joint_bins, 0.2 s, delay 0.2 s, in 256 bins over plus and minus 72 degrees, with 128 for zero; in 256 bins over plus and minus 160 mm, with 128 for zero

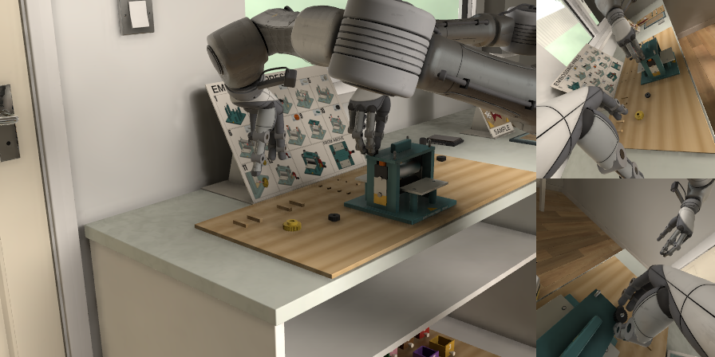R joints 93 39 -72 97 115 -58 -28, 587 78 916, 0 0 -100, -19 98 0, 28, tips 15 29 134, 26 73 135, 7 73 135, -11 43 71. L joints 101 97 -94 107 131 -57 -39, 567 402 958, 0 0 -100, -50 87 0, 95, tips 9 6 134, 26 -106 137, 7 -104 137, -11 -43 84. Torso joints 555. Base. Camera -283 1229 1281, 69 -67 -29, -70 -71 -3

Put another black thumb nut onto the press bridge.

128 128 128 128 128 128 128 70 128 128 128 128 128 128 128 128 128 128 128 128 128 128 128 129 127 129 130 253 128 125 129 128 130 129 128 130 128 127 127 126 128 128 128 128
